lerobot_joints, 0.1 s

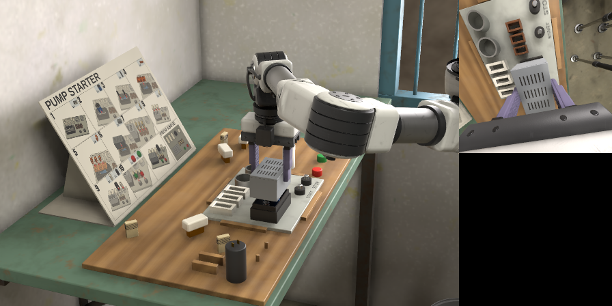R joints -73 104 87 124 76 85 30, 630 65 111, 0 0 -100, -99 -16 0, 57. Torso joints 588. Camera -35 1311 791, 48 -78 -41, -86 -51 -3
{"j1.pos": -72.9, "j2.pos": 104.0, "j3.pos": 86.6, "j4.pos": 123.9, "j5.pos": 76.3, "j6.pos": 84.8, "j7.pos": 29.9, "grip.pos": 52, "t1.pos": 588.2}

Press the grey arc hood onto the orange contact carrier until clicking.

{"j1.pos": -72.8, "j2.pos": 103.2, "j3.pos": 88.2, "j4.pos": 124.3, "j5.pos": 78.0, "j6.pos": 83.7, "j7.pos": 29.6, "grip.pos": 44, "t1.pos": 588.2}
